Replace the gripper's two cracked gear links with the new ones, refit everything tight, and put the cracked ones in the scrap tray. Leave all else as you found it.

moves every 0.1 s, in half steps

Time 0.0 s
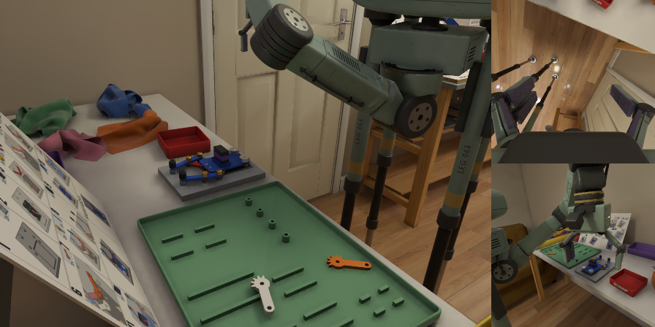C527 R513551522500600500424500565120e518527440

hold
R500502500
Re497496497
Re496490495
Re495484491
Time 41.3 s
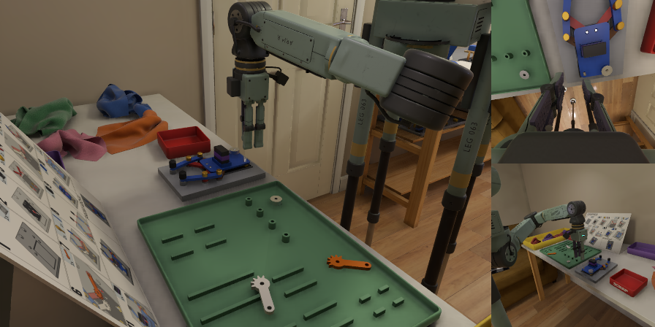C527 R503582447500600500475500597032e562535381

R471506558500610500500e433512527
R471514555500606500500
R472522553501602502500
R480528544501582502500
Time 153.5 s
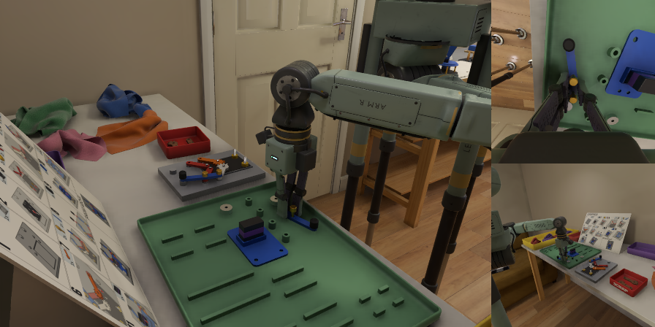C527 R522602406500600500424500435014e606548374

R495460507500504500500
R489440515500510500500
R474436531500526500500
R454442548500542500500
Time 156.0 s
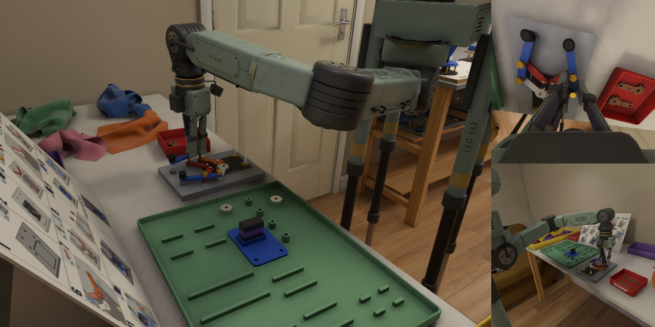C527 R471593455500600500434500575014e537542394

R500506500500498500500
R500504500
R500506500
R500508500
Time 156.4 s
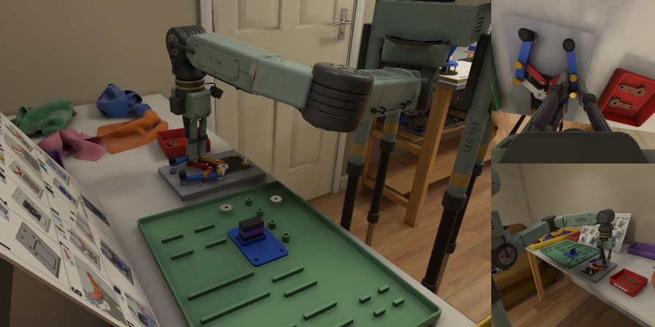C527 R471594455500600500433500574014e537543394

R500510500
R502508499
R502508499
hold
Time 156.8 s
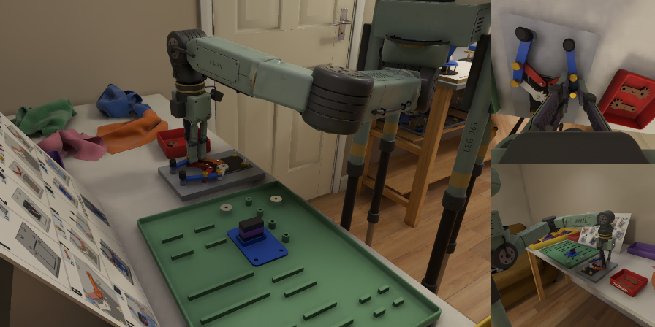C527 R471596455500600500433500574014e537543394

R501504502
hold
hold
hold
hold
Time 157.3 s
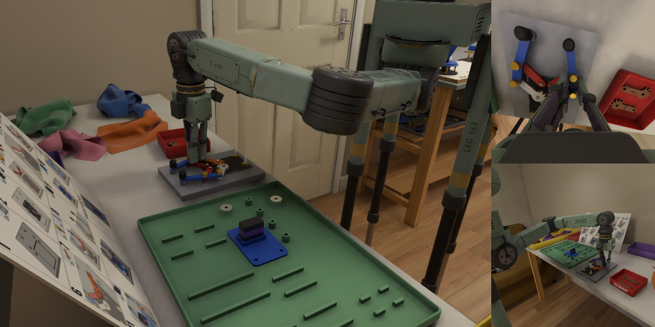C527 R471596455500600500433500574014e537544394

R500500500500500500510
hold
hold
hold
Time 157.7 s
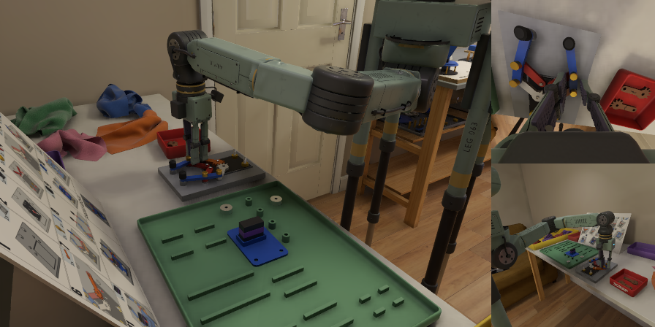C527 R471596455500600500433500574024e537544394

hold
hold
R500496500
R500488497
R505474488500500500513
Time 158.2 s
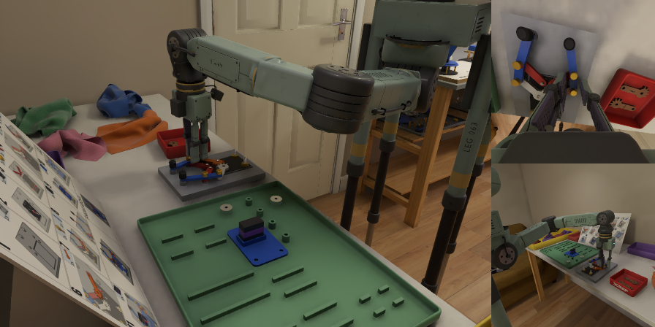C527 R471595455500600500433500574024e537543394

R513456473500502500500
R525452449500506500500
R537466420500508500500
R546484401500508500500
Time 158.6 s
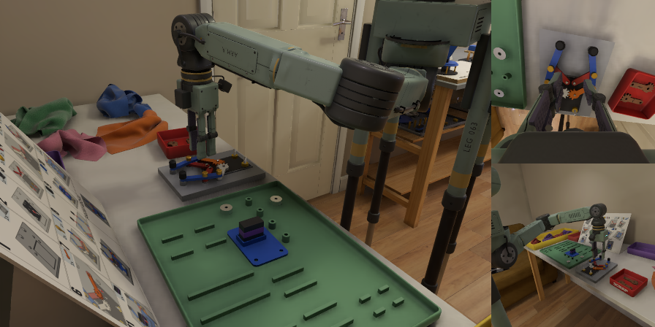C527 R477587442499600500436499577037e545540389

R551496397500510500500
R552500396499510498500e592484459
R553500393499510498500e593480467
R550498393499510498500e587494472
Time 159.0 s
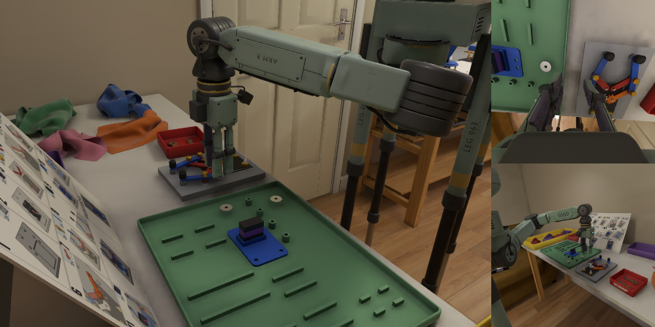C527 R488586420499600500442500582037e564538379

R548496391502510499500
R547496395500510500500
R548498394499510498500
R548504403499508498500e574482494
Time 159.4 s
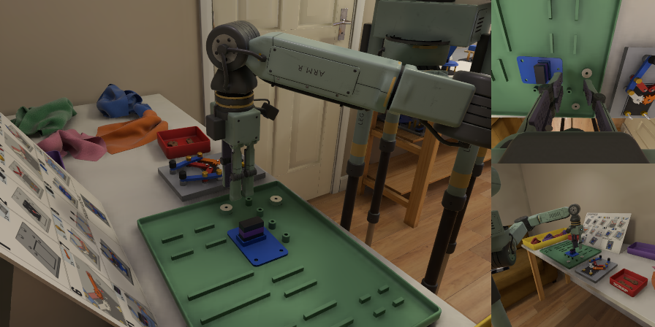C527 R498586398500600501448499586037e582541375

R543510415499508498500e565476499
R533516434
R520520459500504500500
R510520478
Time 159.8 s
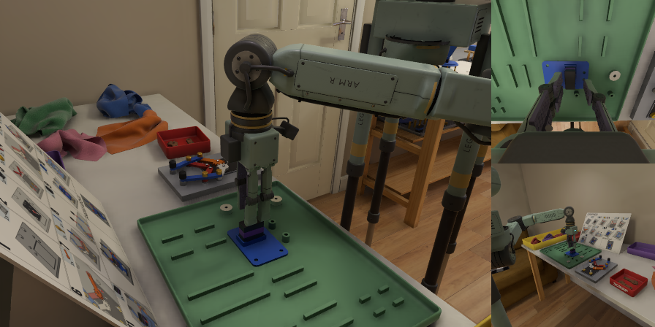C527 R504589386500600501451499587037e592539374

R505512493
hold
R498502501
hold
hold
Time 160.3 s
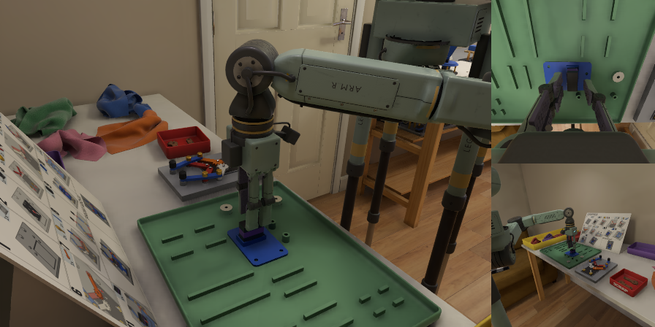C527 R504591386500600500451500587037e593540374

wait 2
R502508499
R502516499
R502522499
R500526500500502500500
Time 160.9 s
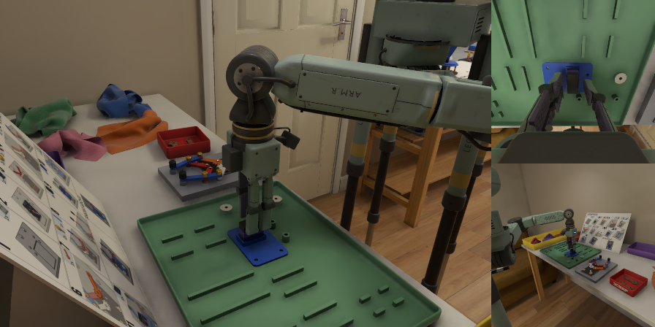C527 R504593386500600501451499587037e593542374

R500526500
R500524500
R502520499
R502520499
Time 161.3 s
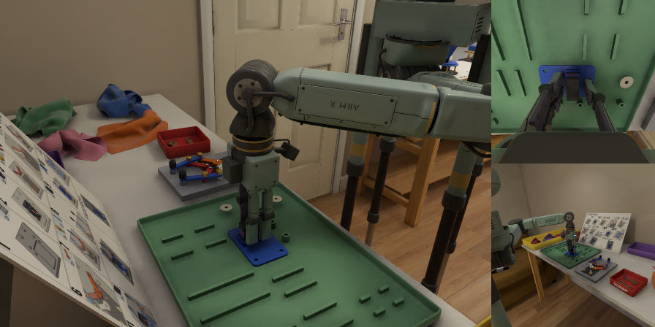C527 R504598386500600501452499588037e593544373

R502516499
R500510500
R500504500
hold
